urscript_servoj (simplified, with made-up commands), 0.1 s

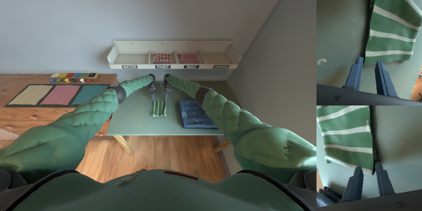R joints 62 7 -83 33 93 -99 -69, 858 -74 796, -61 11 -79, 79 9 -60, 23. L joints 63 4 -90 29 99 -97 -69, 861 50 793, -61 -10 -79, -80 9 60, 23. Torso joints 870. Base. Head 0 52. Camera 145 0 1621, 61 0 -79, 0 -100 0
right: servoj([1.0773, 0.1288, -1.4486, 0.5741, 1.6310, -1.7289, -1.1964])
right: rq_move(201)
left: servoj([1.1079, 0.0770, -1.5637, 0.5102, 1.7326, -1.6935, -1.2077])
left: rq_move(201)
set_torso([0.870])
set_base([0.000, 0.000, 0.0000])
set_head([0.0004, 0.9057])

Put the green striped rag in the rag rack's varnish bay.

right: servoj([1.0874, 0.1176, -1.4469, 0.5396, 1.6203, -1.7197, -1.2222])
right: rq_move(196)
left: servoj([1.1150, 0.0485, -1.5637, 0.4400, 1.7220, -1.6943, -1.2547])
left: rq_move(197)
set_base([0.000, 0.000, -0.0001])
